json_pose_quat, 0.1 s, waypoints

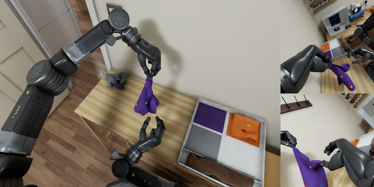R 446 -10 1021, 96 28 6, 24 -90 35, 25, tips 15 27 125, 24 66 125, 6 67 125, -10 40 66, -21 39 60. L 551 54 1167, -19 -17 -97, -16 98 -14, 0, tips 14 -41 125, 24 -50 126, 7 -48 125, -10 -43 56, -22 -41 51. Base. Camera 182 -123 1613, 50 31 -81, 47 -88 -5
{"right": {"position": [0.446, -0.010, 1.021], "rotation": [0.029, 0.650, 0.217, 0.728], "gripper": 0.025, "thumb": [0.015, 0.027, 0.125], "index": [0.024, 0.066, 0.125], "middle": [0.006, 0.067, 0.125], "ring": [-0.010, 0.040, 0.066], "little": [-0.021, 0.039, 0.060]}, "left": {"position": [0.551, 0.054, 1.167], "rotation": [0.102, 0.071, -0.989, 0.079], "gripper": 0.000, "thumb": [0.014, -0.041, 0.125], "index": [0.024, -0.050, 0.126], "middle": [0.007, -0.048, 0.125], "ring": [-0.010, -0.043, 0.056], "little": [-0.022, -0.041, 0.051]}, "base": [0.000, 0.000, 0.000]}

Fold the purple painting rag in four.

{"right": {"position": [0.447, -0.008, 1.017], "rotation": [0.050, 0.632, 0.221, 0.741], "thumb": [0.015, 0.027, 0.124], "middle": [0.006, 0.066, 0.125], "little": [-0.021, 0.039, 0.059]}, "left": {"position": [0.550, 0.054, 1.168], "gripper": 0.001, "thumb": [0.016, -0.058, 0.119], "index": [0.021, -0.042, 0.122], "middle": [0.006, -0.041, 0.121], "little": [-0.021, -0.041, 0.051]}}
